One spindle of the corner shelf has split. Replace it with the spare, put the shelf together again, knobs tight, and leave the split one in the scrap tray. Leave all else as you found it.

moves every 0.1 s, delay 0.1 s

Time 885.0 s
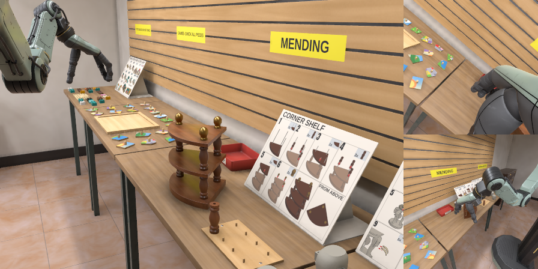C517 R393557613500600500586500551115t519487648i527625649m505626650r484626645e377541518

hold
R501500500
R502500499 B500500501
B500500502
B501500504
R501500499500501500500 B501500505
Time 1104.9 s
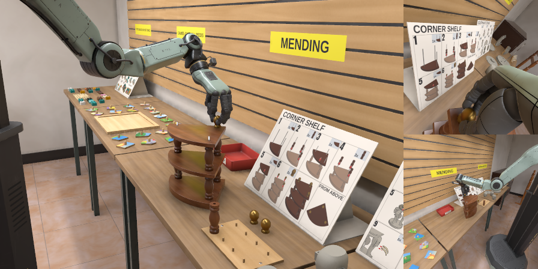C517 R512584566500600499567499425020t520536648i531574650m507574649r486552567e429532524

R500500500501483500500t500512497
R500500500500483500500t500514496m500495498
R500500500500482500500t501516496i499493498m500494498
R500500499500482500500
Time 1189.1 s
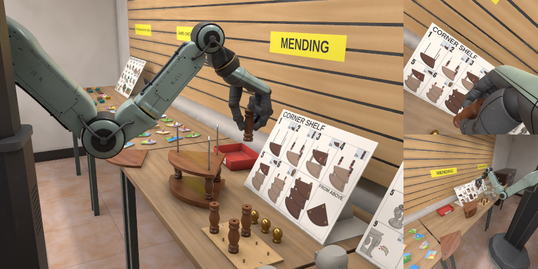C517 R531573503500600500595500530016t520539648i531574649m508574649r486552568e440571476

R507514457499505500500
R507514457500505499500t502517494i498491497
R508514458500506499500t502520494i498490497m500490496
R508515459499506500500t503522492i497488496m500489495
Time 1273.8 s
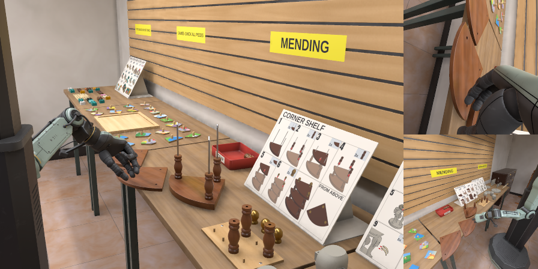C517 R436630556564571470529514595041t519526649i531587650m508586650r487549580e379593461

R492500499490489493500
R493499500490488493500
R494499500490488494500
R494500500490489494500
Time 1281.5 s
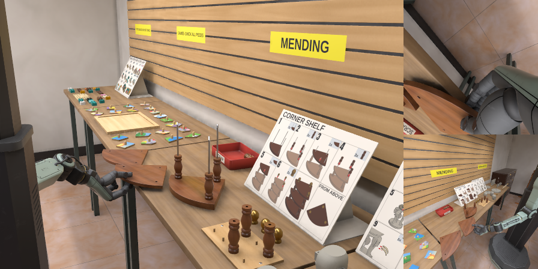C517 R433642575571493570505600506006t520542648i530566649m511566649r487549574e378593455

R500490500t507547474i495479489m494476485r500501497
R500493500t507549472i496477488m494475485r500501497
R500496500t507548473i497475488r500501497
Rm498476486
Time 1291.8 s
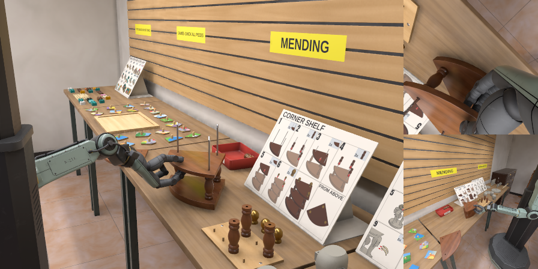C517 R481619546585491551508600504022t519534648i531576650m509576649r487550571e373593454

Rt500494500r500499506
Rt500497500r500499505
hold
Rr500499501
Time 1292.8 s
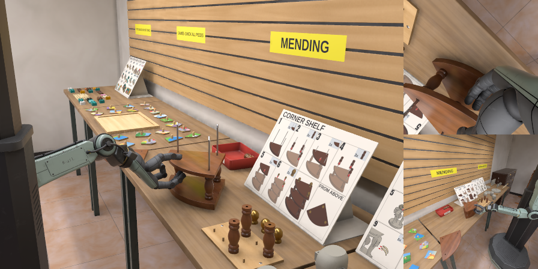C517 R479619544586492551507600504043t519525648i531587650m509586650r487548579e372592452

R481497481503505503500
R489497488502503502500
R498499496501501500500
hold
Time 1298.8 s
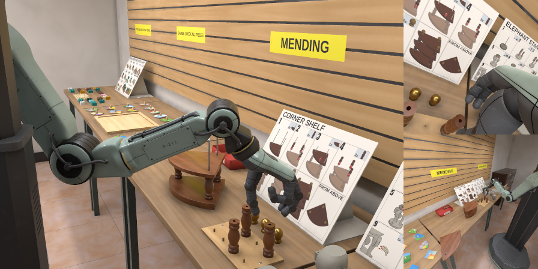C517 R541614461499600500599501513049t519522648i531590650m509590650r487548579e429580458

R500504500500500499500
hold
R499500500
R499500500
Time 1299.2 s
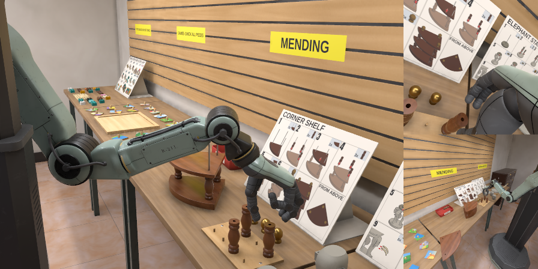C517 R541616461500600500599500513049t519522648i531590650m509590650r487548579e428580457

R500504500
R500508500
R499513500
R499517501
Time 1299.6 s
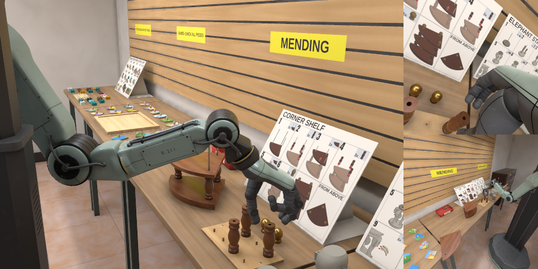C517 R541618461500600500599500513049t519522648i531590650m509590650r487548579e428580457

R499519501
R500518500
R500518500
R499517500
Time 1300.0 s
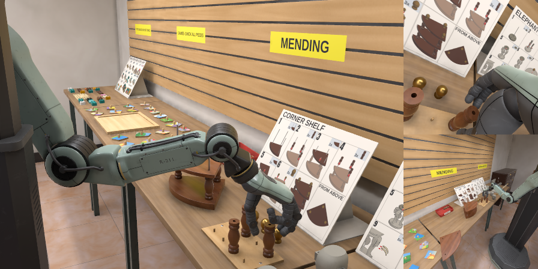C517 R540627461500600500599500513049t519522648i531590650m509590650r487548579e426581458

R499515500
R500511500
hold
R500501500
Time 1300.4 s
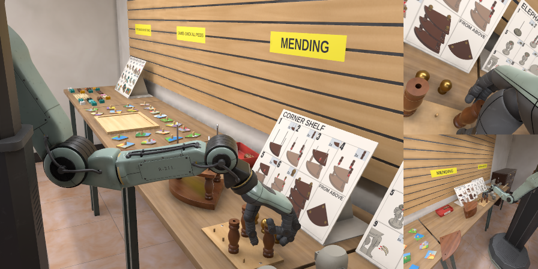C517 R540633461500600500599500513049t519522648i531590650m509590650r487548579e426582458

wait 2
Rt500502500i500499500m500499500
Rt500506500i500495500m500495500
Rt500509500i500492500m500492500
Rt500511500i500490500m500490500
Rt500510500i500489500m500489500
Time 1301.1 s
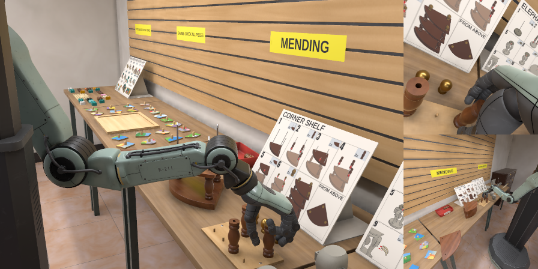C517 R540633461500600500599500513039t519528648i531585650m509586650r487548579e425582458

Rt500503499i500498499m499498499
Rt502519494i499490497m499490496r500500498
Rt500500501i500498500m500498500r500500501
Rt500494501i500502501m500503501r500500501
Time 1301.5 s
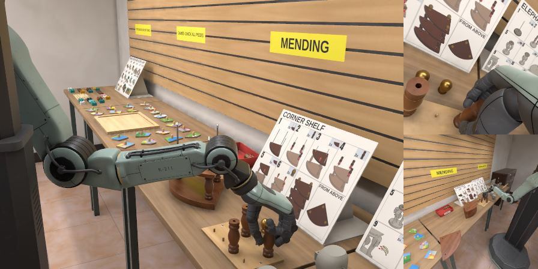C517 R540633461500600500599500513020t520538647i530577649m508577648r487548579e425582458

Rt501514495i499495498m500495498r500500499
Rt504535485i498485494m499485493r500500496
Rt506548476i497476491m499476489
Rt506544478i496476491m499476489r500500496
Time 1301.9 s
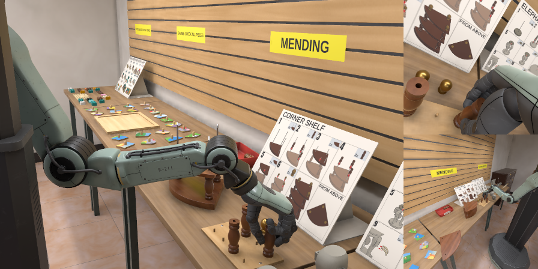C517 R540633461500600500599500513016t520541646i531576649m508576648r487548578e425582458

Rr500500497
R500496500t505539480i496477491m498477489r500500497
R500493500t504535484i497480493m498480491r500501497
R500491500t503529488i498484495m499483493r500501497
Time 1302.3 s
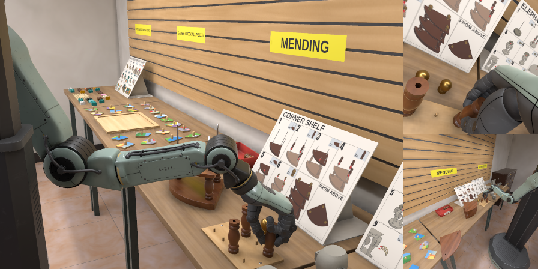C517 R540632461500600500599500513015t520542647i531576649m508576649r487548573e425582458

R500490499t503524490i497486495m500486494r500501497
R500485499t502520492i498488496m500488495r500501497
R500478500t501517494i498490497m500490496
R500468500t501516495r500501498
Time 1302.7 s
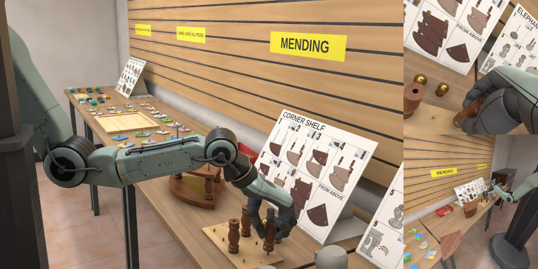C517 R540627461500600500599500513015t520542647i531576649m508575649r487550569e426581458

R499460501t501516495r499502499
R497458509500499500500t501517494
R496462518500498500500t501519494i498490497
R495468528500496501500t502520493i497489496m500490495
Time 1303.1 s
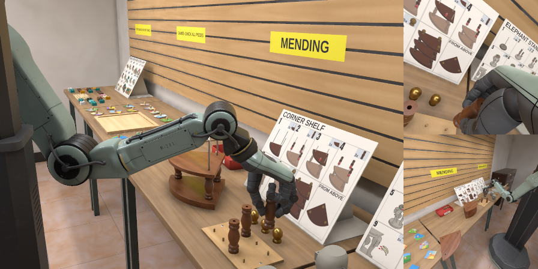C517 R540611462501600500599499514016t520540647i531575649m508575649r486552568e428580458

R494472535500495501500t502522492i497488496m500489495
R493474538500495501500
R493476538500495501500t502523492m500488495
R494476537500496500500t502523491i498487496
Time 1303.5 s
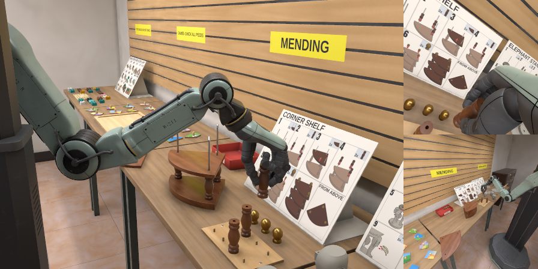C517 R537598477500600500598500520015t520541647i531575649m508575649r486552568e431579463

R494476536501496500500
R494476536501495501500
R493476537500495501500t502522492
R493476538500495500500
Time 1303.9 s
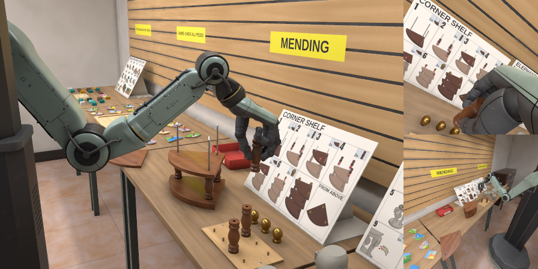C517 R534587493500600500596500527015t520541647i531575649m508575649r486552568e434576469

R492478539500495500500t502520493i497488496m499489495
R490482539501495500500
R489487540501495500500t501519493i498489496m500490495
R488492541500495501500
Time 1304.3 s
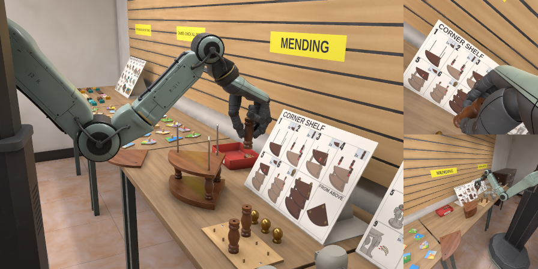C517 R530578510501600500594499534015t520541647i530575649m507575649r486552568e437573477

R487493543500496501500
R487493544500496500500t502521492i498488496m500489495
R487493543500495500500t502523492i497487496m500488495
R486492543501495500500
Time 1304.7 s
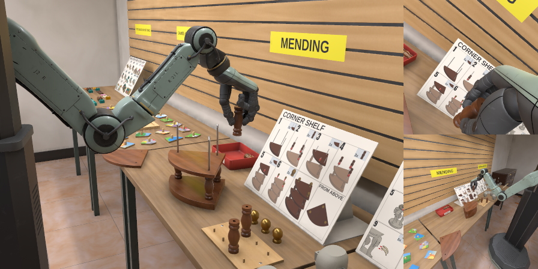C517 R524575529500600500592500540015t520541647i531575649m508575649r486552568e437571486

R486491544501495500500
R487493543501495500500
R487495541501496500500t502521492m500489495
R486499541500496500500
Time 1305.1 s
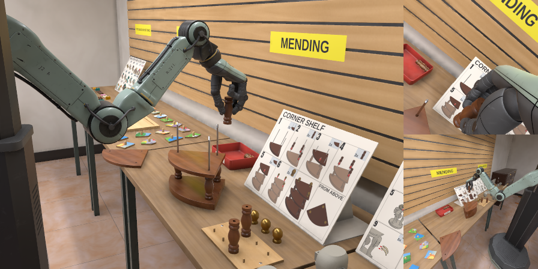C517 R518571549500600500588500547015t520541647i531575649m508575649r486552568e436568496

R486503539500497500500t501520493i498488496
R490509527
R495513515
R498509505
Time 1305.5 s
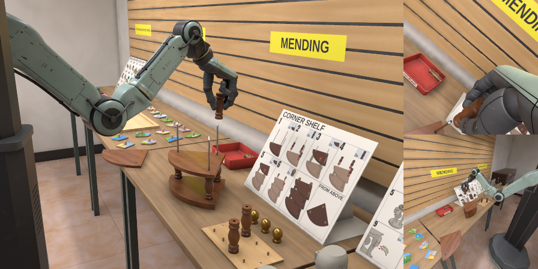C517 R512573565500600500586500551015t520541647i531575649m508575649r486552568e434566503

R500503500
R500500499
hold
Rt501519493i498489496m500490496
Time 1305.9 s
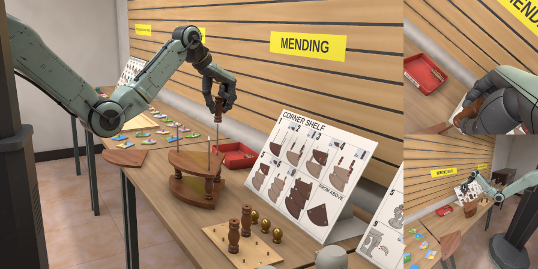C517 R512575566500600500586500551015t520541647i531575649m508575649r486552568e433567503

hold
R500501499
R499504499
R499505499t502521492i497488496m499489495
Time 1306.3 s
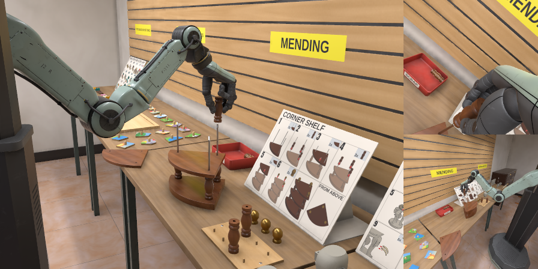C517 R512575566500600500586500551015t520541647i531574649m508575649r486552568e432567503

hold
hold
Rt502522492m500488495
Rt502523491i498487495
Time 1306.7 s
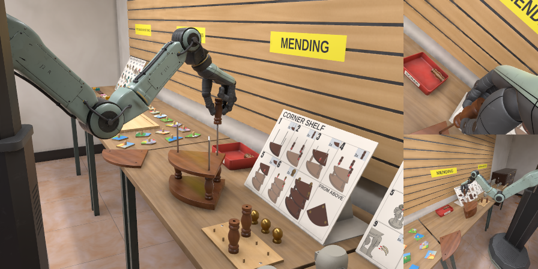C517 R511577566500600500586500551015t520541647i531575649m507575649r486552568e432568502

R500500500t502524491i498486495
R500501500
R500502500
R500503500
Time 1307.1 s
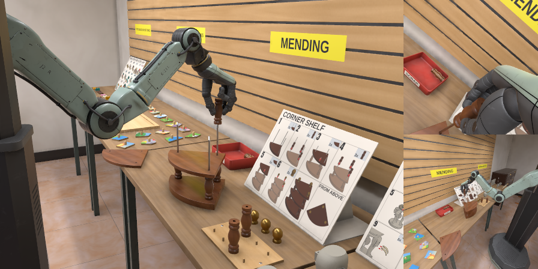C517 R512577566500600500586500551015t520541647i531574649m508575649r486552568e432568502

R500503500t503523492i497487496
R500502500
R500501500
Rt502521492i497487495m500489495
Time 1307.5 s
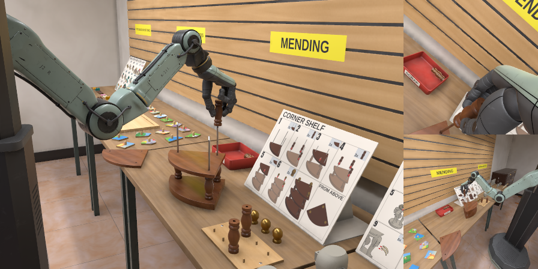C517 R512578566500600500586500551015t520541647i531575649m508575649r486552568e432568502

Rt502520493i498488496
Rt502519493m500490496
hold
R499501500500500499500
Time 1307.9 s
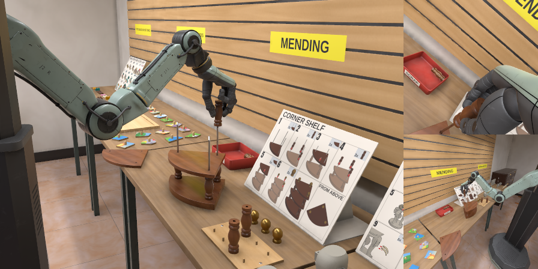C517 R512578566500600500586500551015t520541647i531575649m508575649r486552568e431568502

R499504500
R499506500501500499500
R498507499501500498500
R498507499
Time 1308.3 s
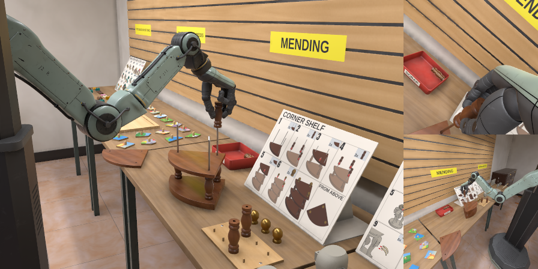C517 R511580566501600501586499551015t520541647i531575649m508575649r486552568e430569501

R498506499500500498500
R499508499
R499512500
R499515500
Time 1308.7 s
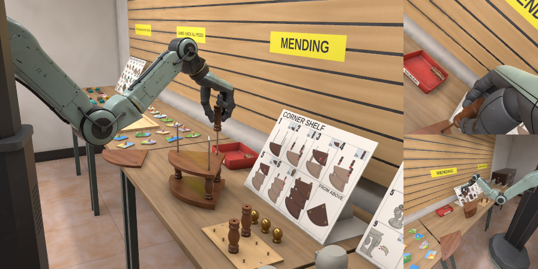C517 R511583565504600501586496551015t520541647i531575649m508575649r486552568e428572500

R500515500501500500500
R500515500
R500515500
R500514500
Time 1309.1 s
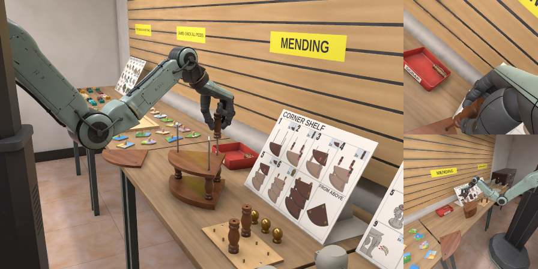C517 R511590566504600502586496551015t520541647i531575649m508575649r486552568e425574498

R501514501
R501515500
R500515499
R500514499
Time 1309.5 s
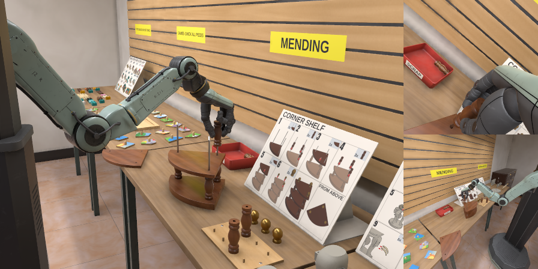C517 R511597566503600502586496551015t520540647i531575649m508575649r486552568e424575496

R500515500
R500512500
R499507500
R499504500
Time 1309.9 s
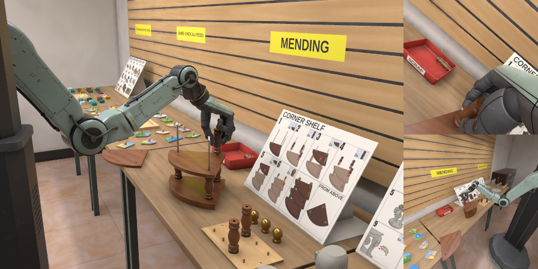C517 R511603566503600502586496551015t520541647i531575649m508575649r486552568e422577495

R500504500
R500503499
hold
hold
